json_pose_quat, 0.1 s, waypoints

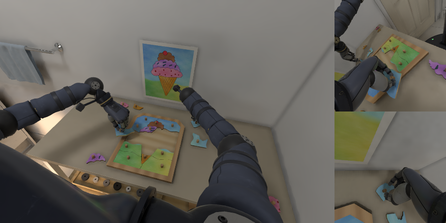R 695 -193 48, 0 -1 -100, 76 -65 0, 11, tips 15 28 124, 16 65 125, 6 44 74, -10 40 66, -21 39 59. L 497 141 68, 0 -1 -100, 20 98 -1, 2, tips 15 -34 124, 16 -56 125, 7 -45 62, -10 -42 56, -22 -42 51. Base. Camera 62 -170 656, 71 16 -68, 25 -97 4
{"right": {"position": [0.695, -0.193, 0.048], "rotation": [0.003, 0.907, 0.421, -0.001], "gripper": 0.011, "thumb": [0.015, 0.028, 0.124], "index": [0.016, 0.065, 0.125], "middle": [0.006, 0.044, 0.074], "ring": [-0.010, 0.040, 0.066], "little": [-0.021, 0.039, 0.059]}, "left": {"position": [0.497, 0.141, 0.068], "rotation": [0.001, -0.100, -0.995, 0.003], "gripper": 0.002, "thumb": [0.015, -0.034, 0.124], "index": [0.016, -0.056, 0.125], "middle": [0.007, -0.045, 0.062], "ring": [-0.010, -0.042, 0.056], "little": [-0.022, -0.042, 0.051]}, "base": [0.000, 0.000, 0.000]}

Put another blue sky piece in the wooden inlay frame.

{"right": {"rotation": [0.004, 0.906, 0.424, -0.001], "index": [0.015, 0.065, 0.125], "middle": [0.006, 0.044, 0.075], "little": [-0.021, 0.040, 0.059]}, "left": {"position": [0.499, 0.126, 0.069], "rotation": [-0.002, -0.208, -0.978, -0.001], "gripper": 0.000, "thumb": [0.016, -0.042, 0.122], "index": [0.017, -0.048, 0.122], "middle": [0.007, -0.045, 0.063], "ring": [-0.011, -0.043, 0.056], "little": [-0.021, -0.042, 0.051]}}
